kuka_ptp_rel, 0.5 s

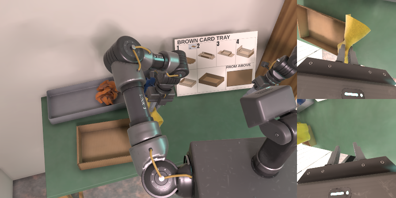R joints 88 42 -92 97 -62 16 -49, 542 -189 161, -2 51 -86, 28 -82 -49, 41. L joints 114 17 -129 107 -73 15 4, 489 253 182, -6 30 -95, 19 -93 -31, 11. Torso joints 806. Base. Camera -242 295 1203, 61 -2 -79, -6 -100 -2

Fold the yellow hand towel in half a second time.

R: PTP_REL {A1 0.15, A2 0.04, A3 0.05, A4 0.04, A5 -0.11, A6 0.12, A7 0.07}
L: PTP_REL {A1 -3.65, A2 -2.64, A3 -1.07, A4 -2.47, A5 1.92, A6 -1.93, A7 1.56}
L: GRIP(5.6)
SET_torso({t1 -1.6})
